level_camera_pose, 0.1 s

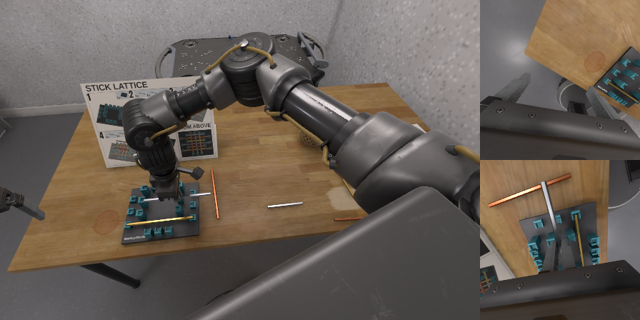R -189 582 317, 0 100 -1, 12 -1 -99, 8. L -530 488 189, 0 100 0, 90 0 44, 110. Base. Head -26 52. Camera 663, 0 79 61, 100 0 0
R453646329500600499512499401008 L367622297500600500590500544110 B500500500 E500500

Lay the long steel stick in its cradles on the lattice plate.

R441647328500600500512500401000
